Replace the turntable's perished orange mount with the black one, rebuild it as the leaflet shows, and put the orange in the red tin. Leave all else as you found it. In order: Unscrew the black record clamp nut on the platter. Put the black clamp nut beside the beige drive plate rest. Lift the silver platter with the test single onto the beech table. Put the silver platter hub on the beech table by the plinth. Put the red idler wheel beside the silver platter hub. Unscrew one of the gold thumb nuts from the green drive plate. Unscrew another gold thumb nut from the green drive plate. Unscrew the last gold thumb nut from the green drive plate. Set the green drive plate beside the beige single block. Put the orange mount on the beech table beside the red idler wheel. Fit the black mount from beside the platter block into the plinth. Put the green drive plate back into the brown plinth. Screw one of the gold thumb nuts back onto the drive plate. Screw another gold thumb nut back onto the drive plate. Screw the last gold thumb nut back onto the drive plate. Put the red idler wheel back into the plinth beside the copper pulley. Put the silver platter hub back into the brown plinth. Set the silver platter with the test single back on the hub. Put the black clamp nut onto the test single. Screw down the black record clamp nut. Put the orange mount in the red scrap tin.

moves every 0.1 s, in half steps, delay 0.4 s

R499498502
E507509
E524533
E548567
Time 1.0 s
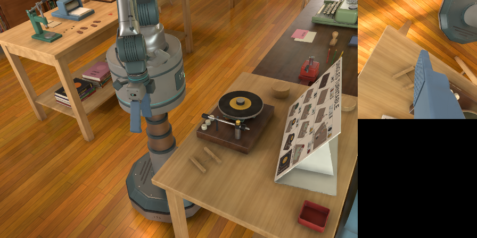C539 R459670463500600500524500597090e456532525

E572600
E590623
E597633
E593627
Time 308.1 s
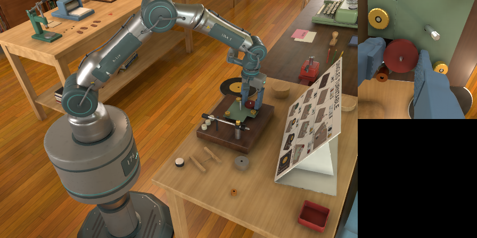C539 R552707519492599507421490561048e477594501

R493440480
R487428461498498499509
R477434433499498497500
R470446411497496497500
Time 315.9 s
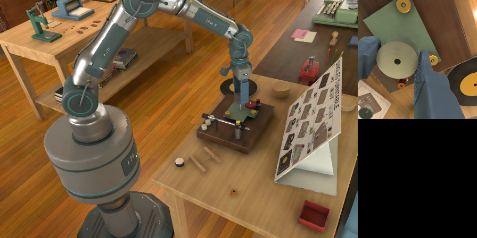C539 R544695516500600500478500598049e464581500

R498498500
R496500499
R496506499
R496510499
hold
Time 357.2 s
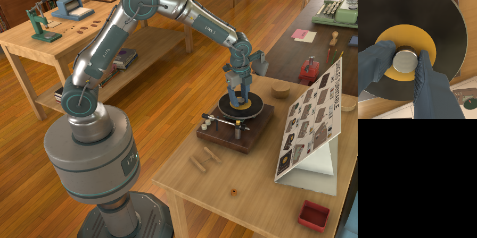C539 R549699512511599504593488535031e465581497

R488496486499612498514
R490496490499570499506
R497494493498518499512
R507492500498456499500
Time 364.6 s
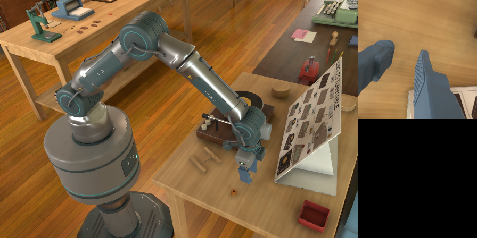C539 R544716434510598515553482583032e469592455

R434480438
R454504458
R478524481
R492524495
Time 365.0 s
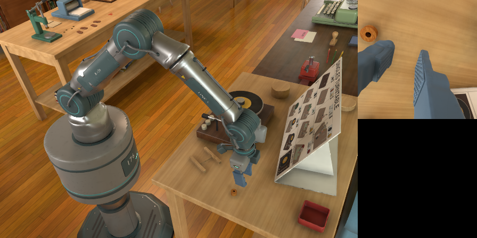C539 R535713426510598515553482583032e464588451

hold
hold
hold
hold
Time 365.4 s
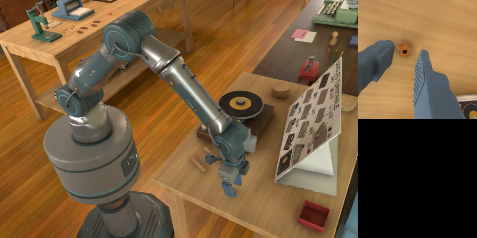C539 R529715420510598515553482583032e462588448

hold
R498508504
R497518502
R499524503
R499522503500500500495
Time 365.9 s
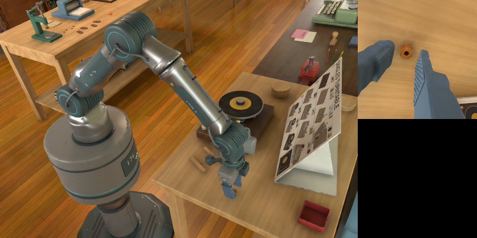C539 R529716420509598515553482583032e462588448

R498514501
R497506499499500498493
R497500499
R496500500500500500490
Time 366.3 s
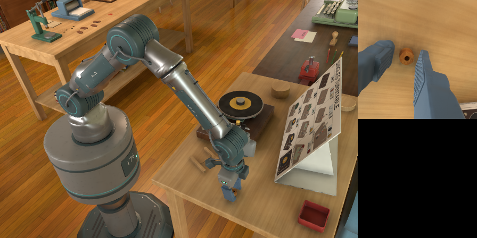C539 R529721420509598515553482583031e464591447

R497500499
R497500499500500500493
hold
hold
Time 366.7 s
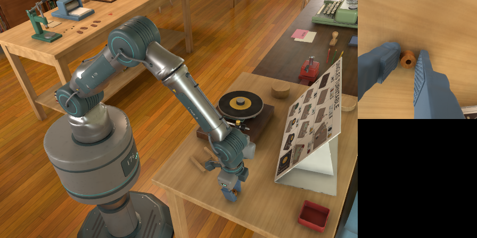C539 R528722420510598515553482583019e464591446

hold
R498494501
R502486499498498501500
R515468490496484500500
R533454481492468503500
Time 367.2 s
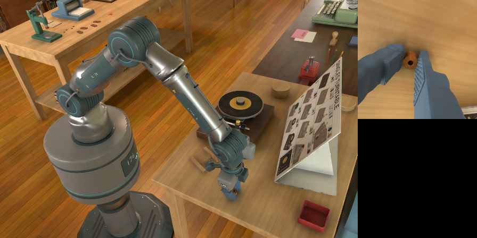C539 R528722420510598515553482583018e464591446

R561458470484446505500
R580472459480428505500
R592478453478420503500
R592476450475420499500
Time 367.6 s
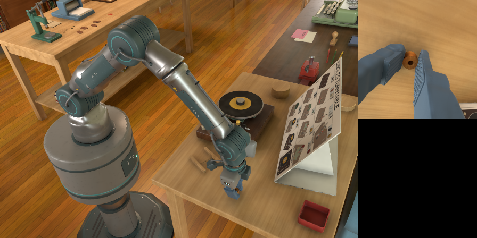C539 R532716417507599513543485589018e464591447

R592474451476420495500
R592474450477420491500
R597476450478420488500
R595476452480420485500
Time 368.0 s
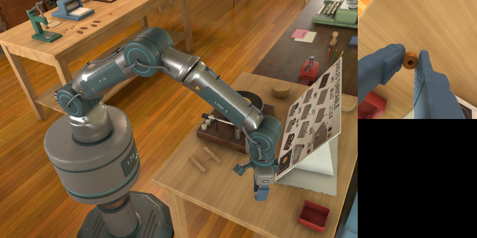C539 R548712409500600502496498600018e472600447

R585478459484428485500
R569484467486442485500
R542508481491464490500
R520528493495482494500
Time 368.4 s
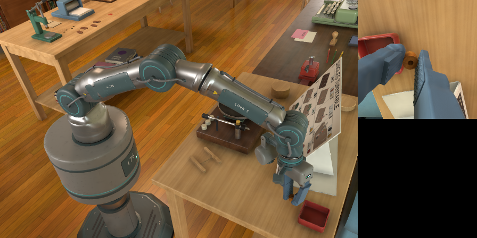C539 R568707398509599489441514579018e480613446

R506524498
hold
hold
hold
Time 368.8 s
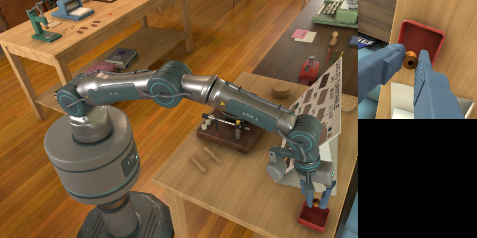C539 R581708391521597487418525551018e484626443

hold
hold
R496496505
hold
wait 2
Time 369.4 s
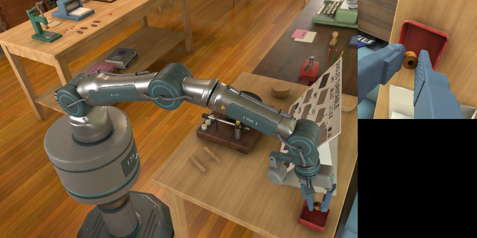C539 R581709391522597487418526551018e484626443

R494512499500502500500
R492526495500504500500
R492532495
R496530500
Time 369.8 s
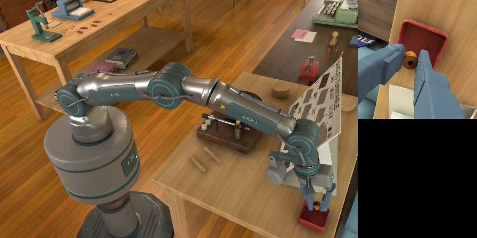C539 R581709391522597487418526551018e484626443

R497528502
R498526504
R498514504
R498504504500500500515
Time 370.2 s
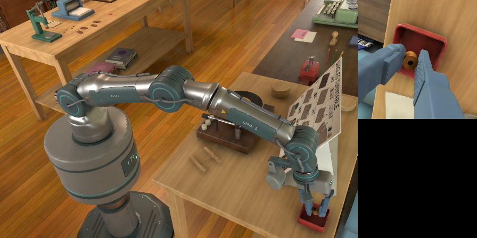C539 R580716390522597487419525552018e484628442

R497496502499500498506
hold
R497496502500500500500
hold
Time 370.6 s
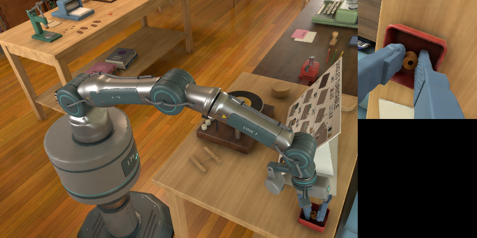C539 R580720390522597486419525552021e485630442

hold
hold
hold
hold
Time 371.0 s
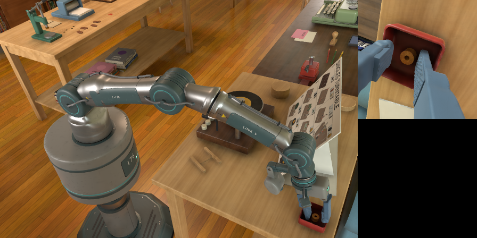C539 R580720390522597486419526552033e485630442

hold
R499468503
R498440504
R493416507
R481414512500500500536
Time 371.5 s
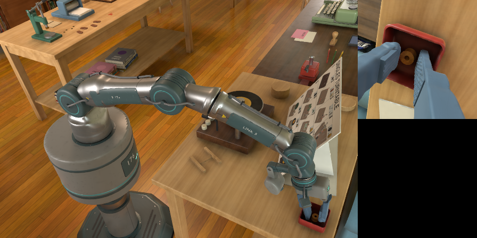C539 R580720390522597486419526552024e485630442

R456426524
R430444535
R427460537
R444472531
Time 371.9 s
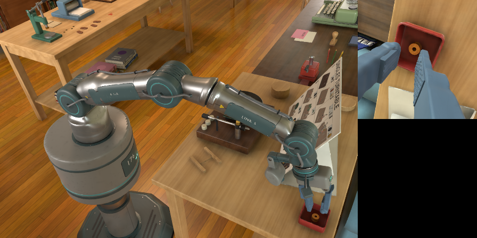C539 R580707391522597486419526552024e483624443

R471488518
R490496506
hold
hold
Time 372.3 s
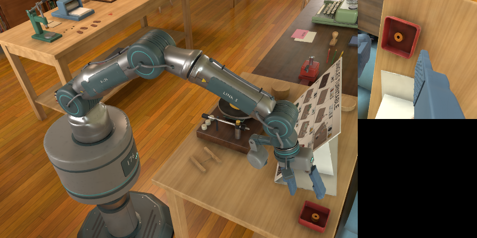C539 R566696398523596486419527552060e472599448

hold
R498496504
hold
hold
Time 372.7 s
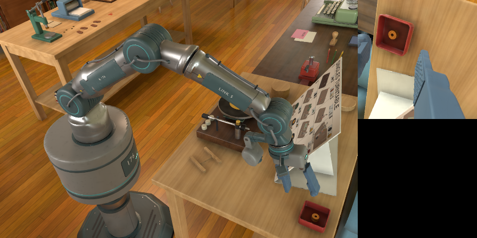C539 R565696399522597486419526552060e472598449

hold
hold
hold
hold
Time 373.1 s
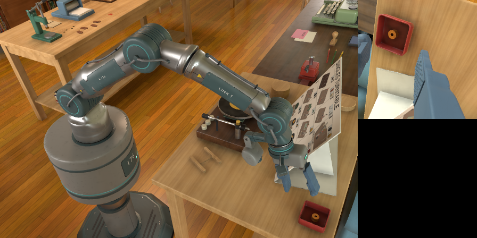C539 R565696399522597486419526552060e471598449

hold
hold
hold
hold
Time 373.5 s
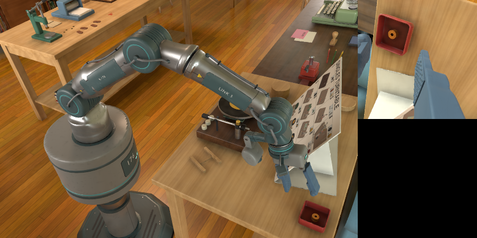C539 R565696399522597486419526552060e471598449

done
